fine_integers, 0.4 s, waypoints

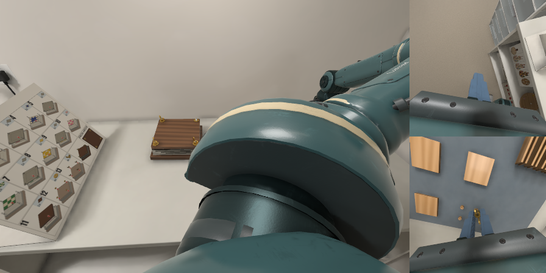R -55 -676 103, 0 0 -100, 83 -55 0, 13. L 428 251 203, 37 -1 -93, -1 -100 0, 0. Base. Head -64 40. Camera 66 -77 521, 33 -69 -64, -90 -43 0
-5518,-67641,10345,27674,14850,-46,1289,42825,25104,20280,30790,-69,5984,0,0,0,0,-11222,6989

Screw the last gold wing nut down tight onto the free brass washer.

9974,-66676,12465,28101,14054,6,828,42837,25102,20262,30785,-71,5977,0,5,-1,1,-11212,6990
